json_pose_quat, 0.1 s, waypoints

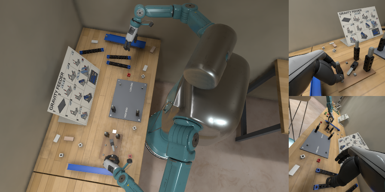R 482 -277 220, 0 0 -100, 22 98 0, 60, tips 15 9 125, 21 84 126, 4 84 125. L 315 398 75, 11 -49 -86, -98 -22 0, 6, tips 15 -32 124, 15 -62 125, 6 -44 63. Base. Camera 170 419 1282, 9 -35 -93, -93 -37 5
{"right": {"position": [0.482, -0.277, 0.220], "rotation": [0.001, 0.110, 0.994, 0.001], "gripper": 0.060, "thumb": [0.015, 0.009, 0.125], "index": [0.021, 0.084, 0.126], "middle": [0.004, 0.084, 0.125]}, "left": {"position": [0.315, 0.398, 0.075], "rotation": [0.163, 0.754, -0.603, 0.204], "gripper": 0.006, "thumb": [0.015, -0.032, 0.124], "index": [0.015, -0.062, 0.125], "middle": [0.006, -0.044, 0.063]}, "base": [0.000, 0.000, 0.000]}

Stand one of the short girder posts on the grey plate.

{"right": {"position": [0.483, -0.276, 0.220], "thumb": [0.015, 0.009, 0.124], "index": [0.021, 0.085, 0.126]}, "left": {"position": [0.315, 0.397, 0.079], "rotation": [0.162, 0.755, -0.603, 0.200], "gripper": 0.000, "thumb": [0.016, -0.041, 0.121], "index": [0.017, -0.053, 0.122], "middle": [0.006, -0.044, 0.064]}, "base": [0.000, 0.001, 0.000]}
